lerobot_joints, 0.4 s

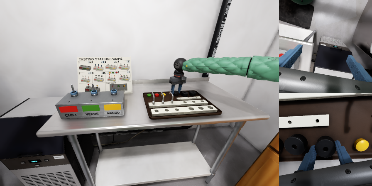R joints 112 48 -115 88 -75 82 -154, 862 -364 966, 0 0 -100, -18 98 0, 46. L joints 18 113 6 121 122 -98 31, 485 515 1201, 0 0 -100, 0 100 0, 110. Torso joints 555. Base. Head -6 27. Camera 151 -8 1343, 88 -9 -46, -10 -99 0
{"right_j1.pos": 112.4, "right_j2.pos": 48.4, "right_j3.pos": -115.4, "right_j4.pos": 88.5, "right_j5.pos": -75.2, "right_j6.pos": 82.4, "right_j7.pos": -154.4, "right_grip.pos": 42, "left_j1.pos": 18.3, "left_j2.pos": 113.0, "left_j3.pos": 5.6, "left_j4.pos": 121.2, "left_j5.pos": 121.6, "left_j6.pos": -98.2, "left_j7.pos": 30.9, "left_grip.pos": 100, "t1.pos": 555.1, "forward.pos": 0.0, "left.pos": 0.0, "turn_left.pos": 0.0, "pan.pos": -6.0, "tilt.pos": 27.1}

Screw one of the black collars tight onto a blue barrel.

{"right_j1.pos": 114.8, "right_j2.pos": 46.7, "right_j3.pos": -114.8, "right_j4.pos": 89.7, "right_j5.pos": -73.5, "right_j6.pos": 83.7, "right_j7.pos": -152.7, "right_grip.pos": 33, "left_j1.pos": 18.3, "left_j2.pos": 112.9, "left_j3.pos": 5.5, "left_j4.pos": 121.2, "left_j5.pos": 121.6, "left_j6.pos": -98.2, "left_j7.pos": 30.9, "left_grip.pos": 100, "t1.pos": 555.7, "forward.pos": -0.1, "left.pos": 0.2, "turn_left.pos": 0.0, "pan.pos": -5.9, "tilt.pos": 27.0}
